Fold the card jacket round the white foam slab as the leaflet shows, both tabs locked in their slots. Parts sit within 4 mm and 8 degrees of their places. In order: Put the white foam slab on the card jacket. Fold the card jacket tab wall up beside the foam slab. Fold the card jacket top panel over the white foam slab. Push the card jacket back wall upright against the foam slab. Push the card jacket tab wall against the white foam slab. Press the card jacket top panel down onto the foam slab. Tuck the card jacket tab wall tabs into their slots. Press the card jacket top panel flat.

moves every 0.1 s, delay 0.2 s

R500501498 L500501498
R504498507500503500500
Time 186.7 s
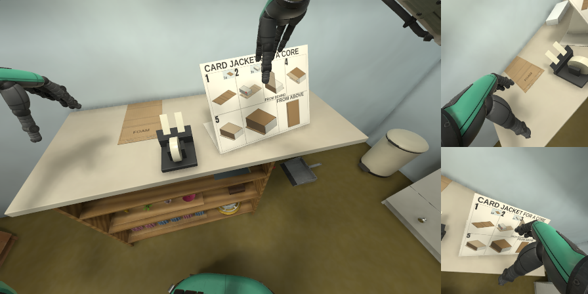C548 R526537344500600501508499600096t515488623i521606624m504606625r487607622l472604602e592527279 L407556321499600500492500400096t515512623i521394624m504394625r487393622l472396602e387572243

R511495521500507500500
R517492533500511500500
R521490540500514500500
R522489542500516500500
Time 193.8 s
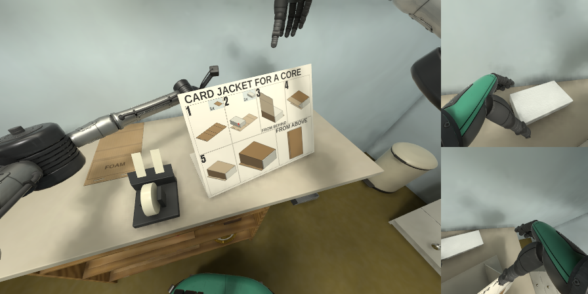C548 R543530380500600500544500590096t515488623i521606624m504606625r487607622l472604602e570516289 L499594391560577523537498407096t515512623i521394624m504394625r487393622l472396602e422553294

hold
hold
hold
hold
L507507502
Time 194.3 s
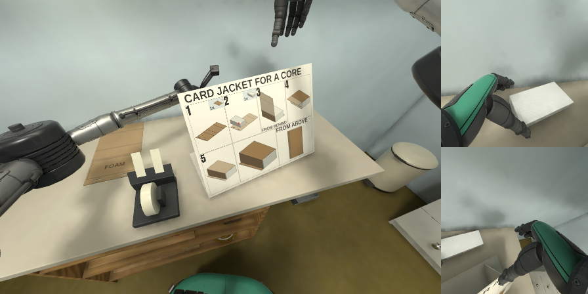C548 R543530380500600500545500590096t515488623i521606624m504606625r487607622l472604602e570516289 L499594392560577523537499407096t515512623i521394624m504394625r487393622l472396602e423553294

L514514505
L517518506
L516518507
L514516506
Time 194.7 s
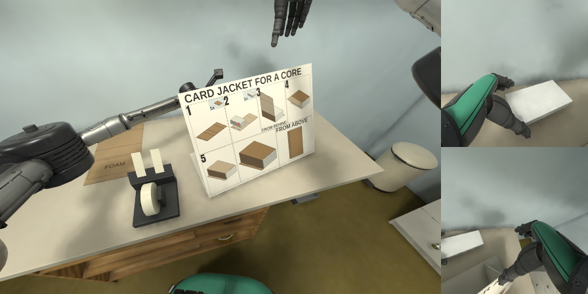C548 R543530380500600500545500590096t515488623i521606624m504606625r487607622l472604602e570516289 L504599393560577522537498407096t515512623i521394624m504394625r487393622l472396602e428555295

L511513505
L506507503
hold
hold
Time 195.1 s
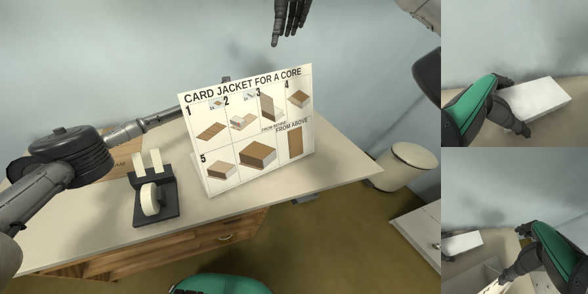C548 R543530380500600500545500590096t515488623i521606624m504606625r487607622l472604602e570516289 L509605396560577522537498407096t515512623i521394624m504394625r487393622l472396602e435558296

Lt500498501i500502501m500503500r500503500l500502501
Lt500492501i500508501m500508500r500508500l500506503
Lt500489501i500511501m500512500r500512500l500508504
Lt500488500i500512500m500512500r500512500
Lt500495501i500501500m500501500r500505500l500504502
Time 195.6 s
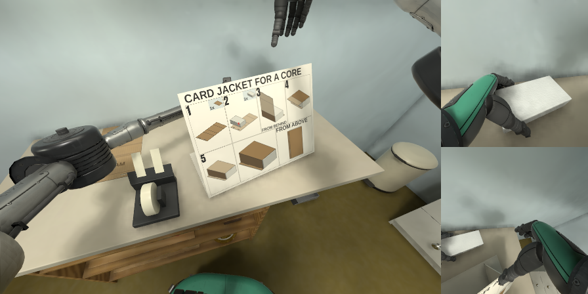C548 R543530380500600500544500590096t515488623i521606624m504606625r487607622l472604602e570516289 L509605396560577523537498407093t515507624i521400626m504399625r488399622l472400604e435558296

Lt500481502i500508502m500501500
Lt501465500i499516502m500505500r500504500
Lt501458497i499522502m500510500r500506500
Lt501461497i499523501m500511500r500507501l501502501
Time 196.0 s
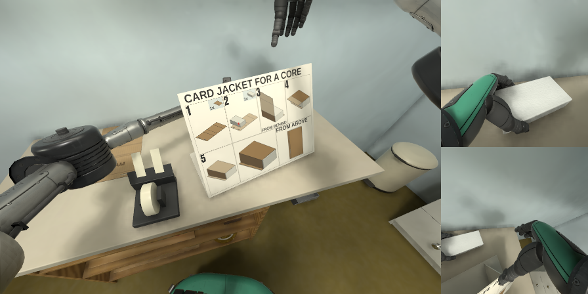C548 R543530380500600500545500590096t515488623i521606624m504606625r487607622l472604602e570516289 L509605396560577523537498407083t516500625i521403626m504403625r487404621l472404607e435558296

Lt501460495i500526500m500513499r501507501l501500500
Ll501501500
Lt500460495l501503501
hold
L500500499i499524501m501511500l501504502
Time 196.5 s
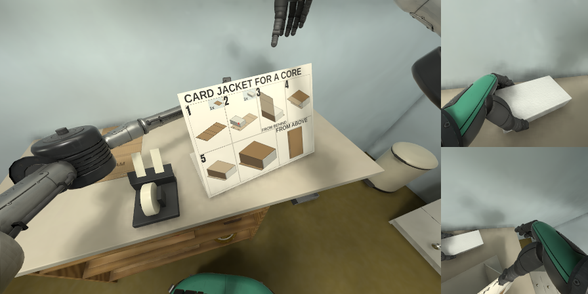C548 R543530380500600500545500590096t515488623i521606624m504606625r487607622l472604602e570516289 L509605396560577523537499407080t516499625i521404626m504404625r488405622l472404607e435558296

Ri499500500m500493500r500499500
Ri497500500m500467494r500480501l501492504
Ri495500500m501444473r501448487l503463506
Ri495500500m502448456r502437457l507439486 Lt498459496r500505500l501502501
Rm501471460r502456447l507445457
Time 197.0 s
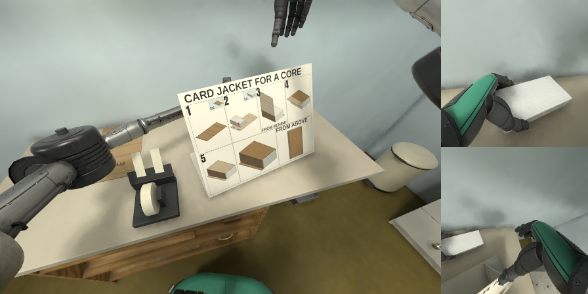C548 R543530380500600500545500590093t515488623i519606624m504585623r487595623l472600605e570516289 L509605396560577523537499407080t517500625i521404626m504405625r488406622l472405607e435558296

Rr502484459l505472453
Rm501498493r501498486
Rm501499494r500500498
Ri500498501r500501497l500501497
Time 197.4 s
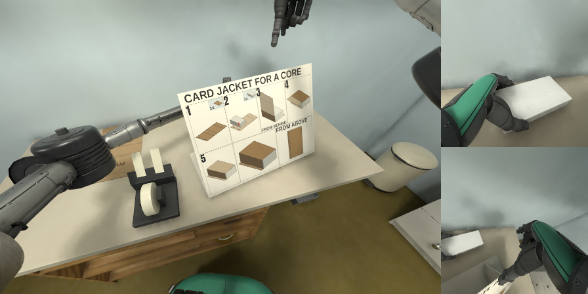C548 R543530380500600500545500590072t515488623i515605624m506544579r490540570l479538565e570516289 L509605396560577523537499407080t516500625i521404626m504404625r487405622l472405607e435558296

Rt500506502i500488502 L497496499
Rt500511501i500483499 L493489497
Rt500511501i500486497r500500499 L487485494
Rt500511500i500490490 L482488491e476493496
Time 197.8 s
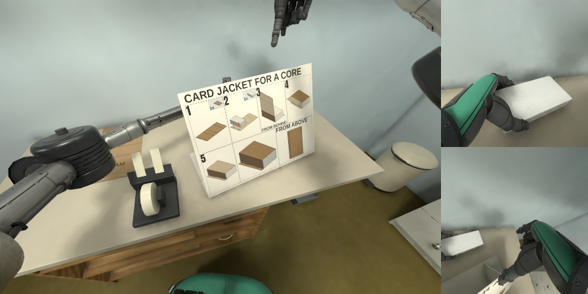C548 R543530380500600500545500590066t515490624i515598626m507543574r490540566l479539560e570516289 L508604395560577523537499407080t516500625i521404626m504404625r487405622l472405607e433557295

Rt500509496i501490484 L475491489500501500500
Rt500511490i501490487 L470492487500502500500
Rt500512483i500497493 L464494484499502500500
Rt500509486i500498498 L460495482499503499500
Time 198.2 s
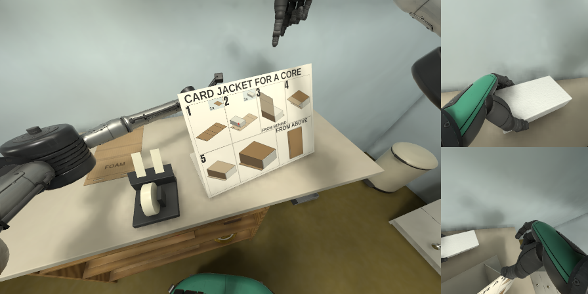C548 R543530380500600500544500590042t515505623i516580612m507543574r490540566l479539560e570516289 L499599392560577523537499407080t516500625i521404626m504404625r487405622l472405607e421555292

Rt500505498i500497498 L457495480500503499500t497459496r501506500
Rt500508503i502488496m500500498r500500498l500500498 L456495479500503500500e460490476
Rt500501499i500499500m499500500r500499500l500499500 L456496478499503500500e463488475
Rt501507495i501495499m500500499r500500499l500500499 L456497478499504500500e465488473
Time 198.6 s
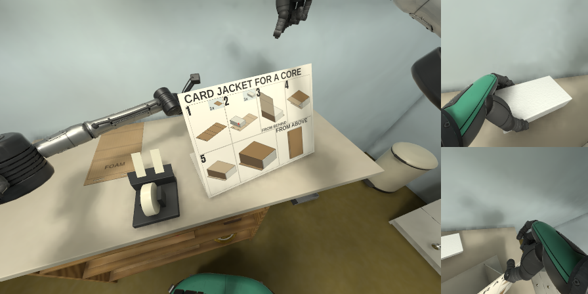C548 R543530380500600500544500590029t516516611i516576607m507543574r490540566l479539560e570516289 L482596384561576521533499406081t515500625i521404626m504405625r488405622l472405607e404553283

Rt500498495i499506502m500500501r500500501l501500501 L456499477
L457499476500503500500
Rt500496499i499505501 L457498474500504499500
L455499472499504499500
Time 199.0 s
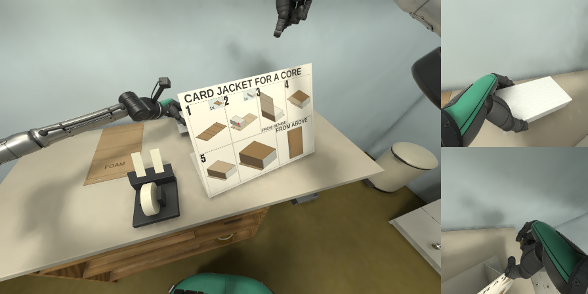C548 R543530380500600500544500590023t516520607i517573607m506543573r490540565l479539559e570516289 L463595374561577518530499405081t515500625i521405626m504405625r488406622l472404607e390548270

L455499470499504500500
L455499469500504500500
L455500469500503500500
L456500470499503499500t500459496i500523501m500511500
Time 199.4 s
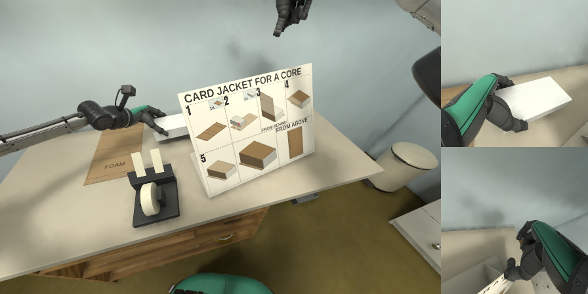C548 R543530380500600500544500590028t516517607i516576608m506543574r490540566l479539559e570516289 L444595361562577515524499403081t515500625i521405626m504405625r488406622l472404607e379542254

L457500470499503499500
L457501470
L457503470500502500500
L457504469
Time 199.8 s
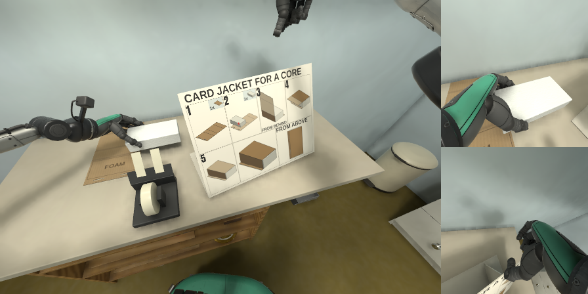C548 R543530380500600500544500590028t516517607i516576608m506543574r490540566l479539559e570516289 L426595348563577512521499402081t515500625i521405626m504405626r488406622l472404607e375535239

L458504470500502500500
L460505472
L466505475e500499479
L472504479499501500500
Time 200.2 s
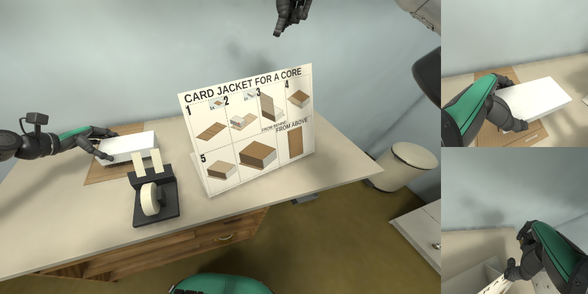C548 R543530380500600500544500590028t516517607i516576608m506543574r490540566l479539559e570516289 L407597336563577511519499402081t515500625i521405626m504405626r488406622l472404607e374530227

L482502486
hold
L499500500500501500500
hold
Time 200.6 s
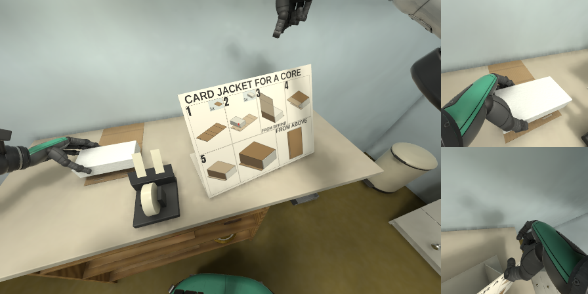C547 R543530380500600500544500590028t516517607i516576608m506543574r490540566l479539559e570516289 L397599328563577510518498402081t515500625i521405626m504405626r488406622l472404607e374530222

L500499500
hold
hold
hold
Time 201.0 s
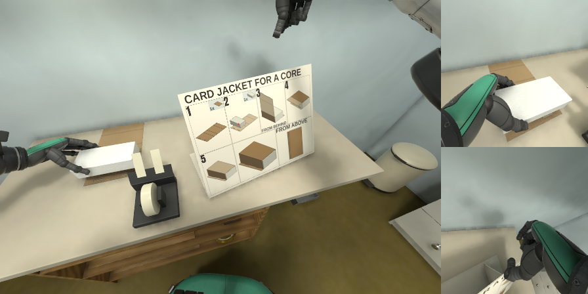C548 R543530380500600500545500590028t516517607i516576608m506543574r490540566l479539559e570516289 L397599328563577510517498402081t515500625i521405626m504405626r488406622l472404607e374531222

R501499501 Lt501459495i500523500r500506500
hold
hold
R500499499
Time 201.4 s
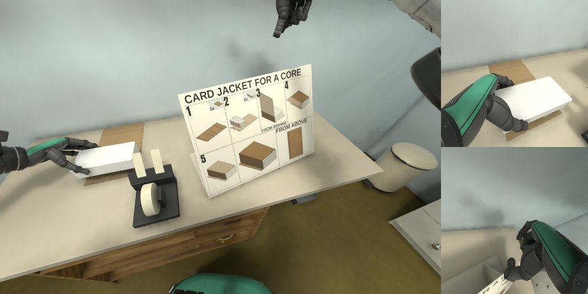C548 R543530380500600500545500590028t516517607i516576608m506543574r490540566l479539559e570516289 L397599328563577510517498402080t515500625i521405626m504405626r488406622l472405607e374531222

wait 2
L501500501
L503500502 B500501502
L505500503 B500502504
L507500503500501500500 B499503505
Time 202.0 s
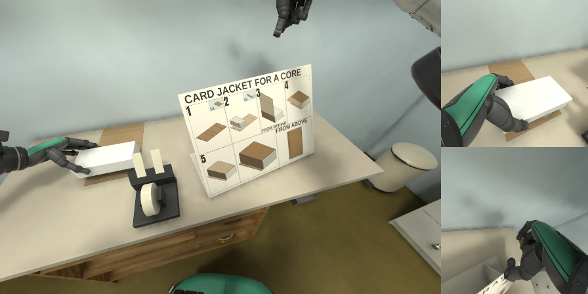C547 R543530380500600500545500590028t516517607i516576608m506543574r490540566l479539559e570516289 L398599329563577510517498402080t516500624i521404626m504405626r488406622l472405607e374531222

L508500504 B499503506
L510499505500502500500 B499504507
L512499506500502500500 B499505508
L514500508500502500500 B499505509
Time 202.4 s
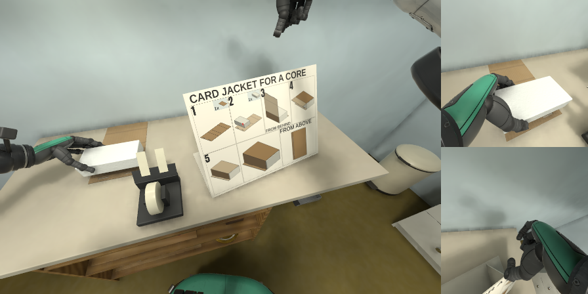C547 R543530380500600500544500590028t516517607i516576608m506543574r490540566l479539559e570516289 L401599330564577509516498401080t516500624i521404626m504405626r488406622l472405607e374531224

L515500508500502500500 B499506511
L518499509500502500500 B499507513
L519499509500503500500 B499508514
L520500510501503500500 B499508514
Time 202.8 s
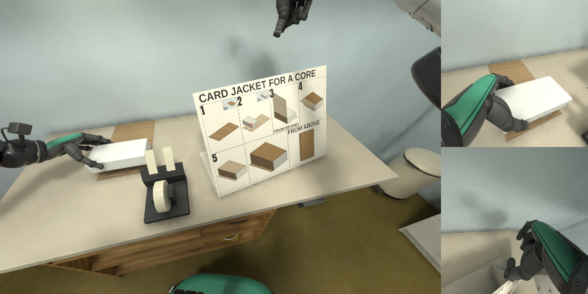C548 R543530380500600500545500590028t516517607i516576608m506543574r490540566l479539559e570516289 L408599334564577507513498401080t516500624i521404626m504405626r488406622l472405607e374532228

L523500511501503500500 B498508515
L525500511500503500500 B498509517
L526499511500503500500 B498510518
L527499511500504500500 B498510518
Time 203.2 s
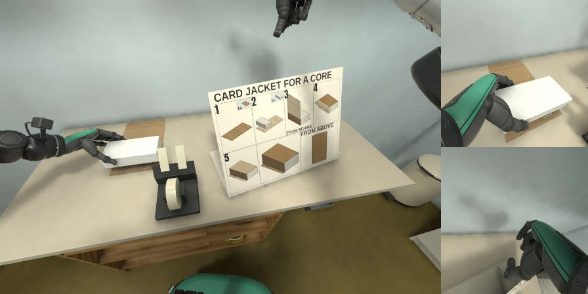C548 R543530380500600500544500590028t516517607i516576608m506543574r490540566l479539559e570516289 L418599338564577504508499400080t516500624i521404626m504405626r488406622l472405607e374534234

L528500512500504500500 B498511519
L530500512500504500500 B498512520
L531500512500504500500 B498512521
L533499511500504500500 B498512522
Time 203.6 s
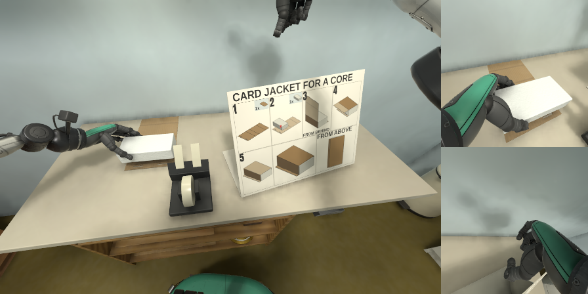C547 R543530380500600500545500590028t516517607i516576608m506543574r490540566l479539559e570516289 L430599343564577500502498400080t516500624i521404626m504405626r488406622l472405607e375537242

L534499511501504500500 B497512522
L535499511501505500500 B497512523
L536499510500505500500 B497513524
L537499510500505500500 B498514524
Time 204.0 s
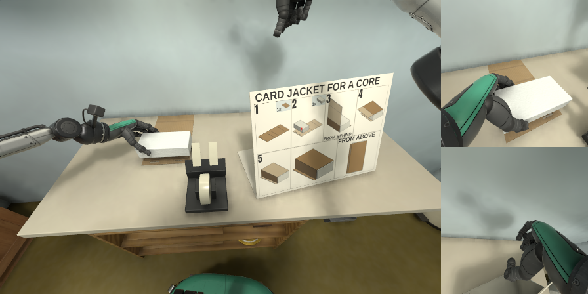C548 R543530380500600500545500590028t516517607i516576608m506543574r490540566l479539559e570516289 L444599348564577496495499400080t516500624i521404626m504405626r488406622l472405607e378541251

L538500510500504500500 B498514524
L538500510500504500500 B497513525
L539500508501505500500e515504526 B497513525
L540498507501505500500 B497514525
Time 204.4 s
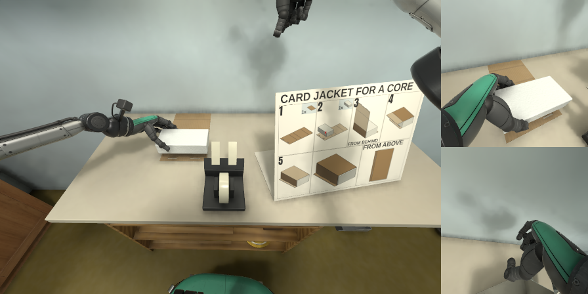C548 R543530380500600500545500590028t516517607i516576608m506543574r490540566l479539559e570515289 L461599352564577491488498401080t516500624i521404626m504405626r488406622l472405607e383544261

L540498508500505500500 B497514525
L539501507500505500500 B496514525
L539500505501505500500 B496514525
L540498503501505500500 B495515525
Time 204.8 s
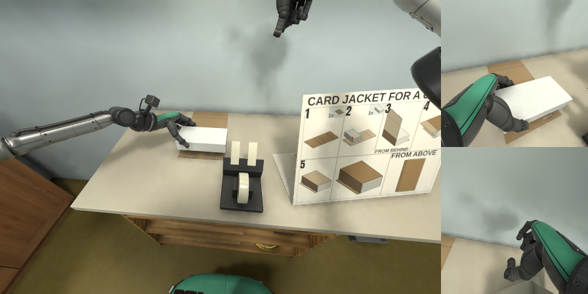C548 R543530380500600500544500590028t516517607i516576608m506543574r490540566l479539559e570515288 L478599355563577486480498402080t516500624i521404626m504405626r488406622l472405607e391546272

R500498497500500500500 L540497502501505500500e522503522 B495514525
L539498501501504500500e524501522 B496514525
L539498500500504500500e525502521 B497513525
L539499500500505500500e527504520 B497513524
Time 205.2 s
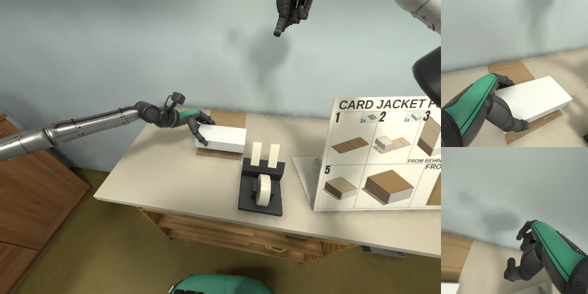C548 R543530379500600500544500590028t516517607i516576608m506543574r490540566l479539559e570515287 L495599356562577482473499404080t516500624i521404626m504405626r488406622l472405607e400548280

R500499496 L538499498501505500500e528505519 B497513524
L537498497501504500500e528504517 B498513523
L535499497501504500500e529505516 B498513522
L535499497500504500500e530505515 B498513522
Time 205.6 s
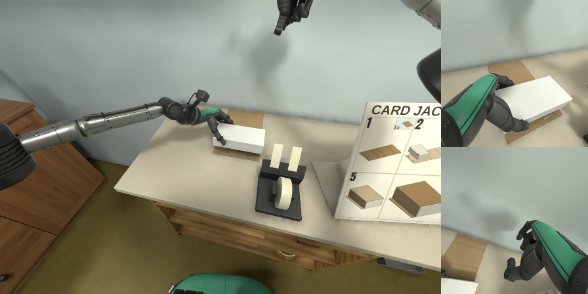C548 R543529378500600500545500590028t516517607i516576608m506543574r490540566l479539559e571515286 L511598355560577477466498406080t516500624i521404626m504405626r488406622l472405607e410548286

L534499496500504500500t499459496i499523500r500507501e531505513 B498512521
L533499496501504500500e531505511 B498511520
L532499495501504500500 B498511520
L530500494501503500500 B498510519
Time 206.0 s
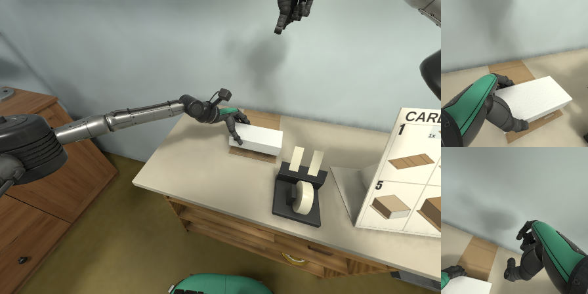C548 R543529378500600500545500590028t516517607i516576608m506543574r490540566l479539559e572515285 L526599354558577473460498408080t515500624i521405625m504405626r487406622l472405607e420549290

L528499494500503500500r501505500 B499510518
R500501496 L527499494500503500500 B499509517
L525499494500503500500 B499509516
L523500494501503500500 B498508515
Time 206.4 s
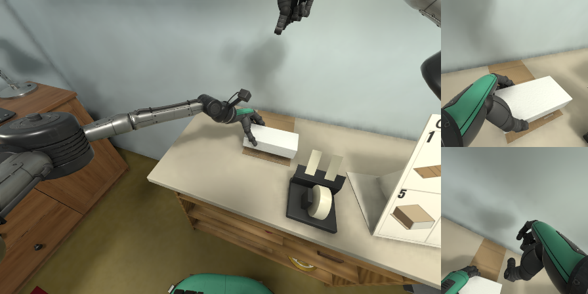C548 R543529377500600500545500590028t516517607i516576608m506543574r490540566l479539559e572515285 L538598352557576470455498411080t515500624i521405625m504405626r488406622l472405607e430550293

L522499494501502500500 B498508514
L519500494501502500500 B499507513
L517499494501502500500e524503502 B500506511
L515500495500502500500e523502502 B499506510
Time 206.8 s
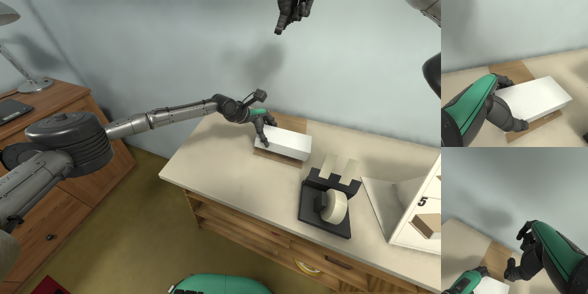C548 R543529377500600500545500590028t516517607i516576608m506543574r490540566l479539559e572515285 L547598351556577468452499412080t515500624i521405625m504405626r488406622l472405607e438551294

L515500495 B499505509
R500500495 L512499494500501500500 B499504508
L509498495501501500500 B500503507
L508500496 B500503505
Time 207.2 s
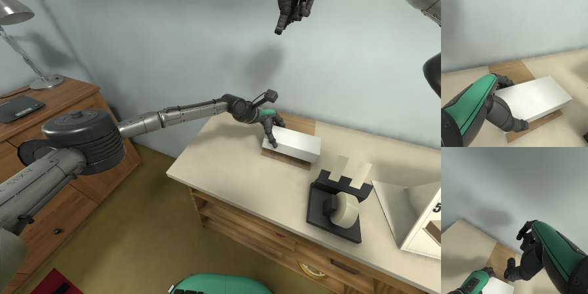C548 R543529377500600500545500590028t516517607i516576608m506543574r490540566l479539559e573515284 L553598349555576466449498414080t515500624i521405625m504405626r488406622l472405607e444550295

L505500497 B500502504
L503500496500501500500 B500502503
L501499496
hold
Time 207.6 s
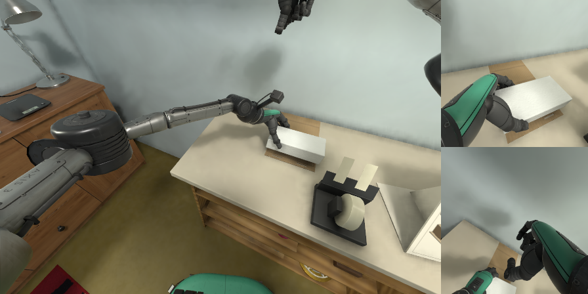C548 R543529376500600500545500590028t516517607i516576608m506543574r490540566l479539559e573515284 L556598349555577466448499414080t515500624i521405625m504405626r488406622l472405607e446551295

hold
R501504497 L504499495504500507500
R501506497500499500500 L507497493508500513500
R502507498500498500500 L509495492511499516500
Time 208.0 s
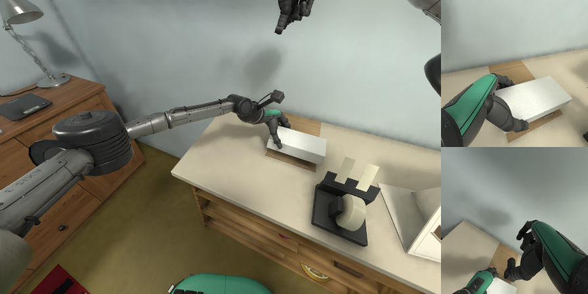C548 R543530376500600500545500590028t516517607i516576608m506543574r490540566l479539559e573515284 L557599348552579467448498415080t515500624i521405625m504405626r488406622l472405607e447549295

R503508498 L509497492511499516500
R502508498500499500500 L509497493510499516500
R501507498500498501500 L508498494510499517500
R502507498 L509499493511500517500
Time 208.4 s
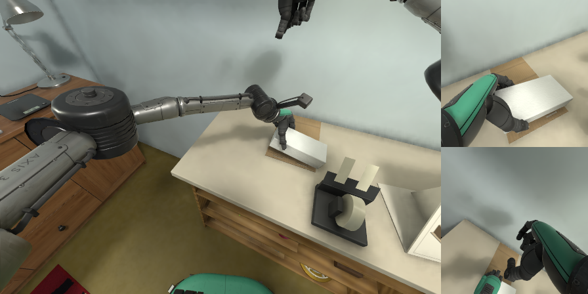C548 R544532377500600500543500590028t516517607i516576608m506543574r490540566l479539559e575517284 L560598346532593480449499414080t516500624i521404625m504405626r488406622l471405607e455539296

R503507498500499500500 L510500492511500517500t498459496m500511499r500506500l503502501e532497492
R502508498500499500500 L510500492511500517500e534504491
R502510499500498500500 L509501492510499516500e533507489
R506522501499495501500 L505505494507500510500i499523501l505501500e524510492
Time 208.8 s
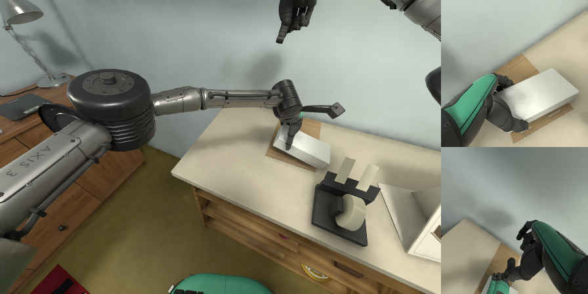C548 R544535377500600500541500591028t516517607i516576608m506543574r490540566l479539559e577519284 L563597345509599494450500414080t515500624i521405625m504405626r488406622l470406607e466535294

R510535503499492501500 L502508496503500504500e513513495
R513545504498490501500 L500510497t500458496m500510499l505500500e508515497
R514548505498488501500 L498509497e504515498
R514549504499488501500 L487507495t501459496l500501501e491515502
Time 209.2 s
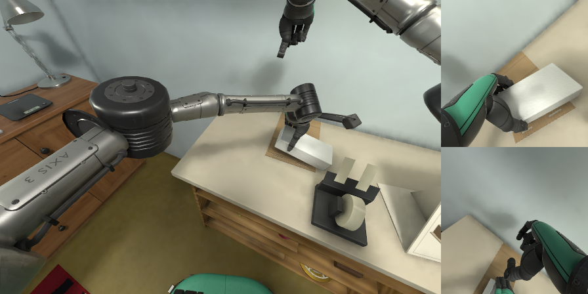C548 R548548379500600498531502595028t516517607i516576608m506543574r490540566l479539559e582526284 L565598344501600499450500413080t514500624i521405625m504405626r487406622l474404607e471537293

R513550504499489501500 L475504493l499502501e477514505
R512550504499490501500 L465503491
R511549503499490500500 L460502490i500524501l499500500
R510548502499491500500 L458503490t500459496l499501501
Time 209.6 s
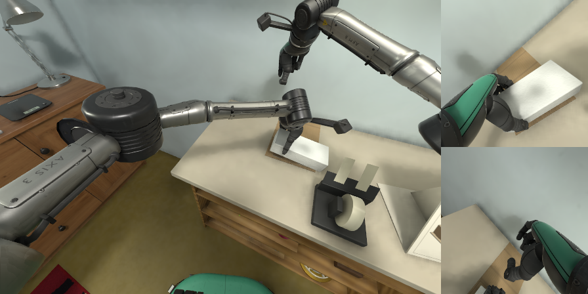C548 R554570382499600495514505599028t516517607i516576608m506543574r490540566l479539559e587536282 L556600343501600500450501413080t515500625i521404625m504405626r487406622l474405607e460541295

R509545502499493501500 L457503490
R507541500499495501500 L458503490
R503536498500497500500 L461503490r500506500l499502501e468499499
R501532497 L467502491
